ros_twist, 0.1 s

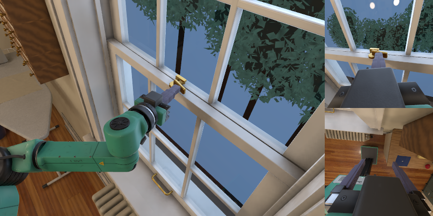R 386 -199 1393, 0 0 -100, 0 -100 0, 80. L 645 287 1460, 95 30 -12, 30 -95 0, 0. Camera 307 -38 1832, 48 54 -69, 76 -64 3

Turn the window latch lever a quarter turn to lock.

right_twist: {linear: {x: 0.000, y: 0.000, z: 0.000}, angular: {x: 0.00, y: 0.00, z: 0.00}}
right_gripper: {position: 0.080}
left_twist: {linear: {x: 0.031, y: -0.001, z: 0.005}, angular: {x: 0.00, y: 0.00, z: 0.00}}
left_gripper: {position: 0.000}
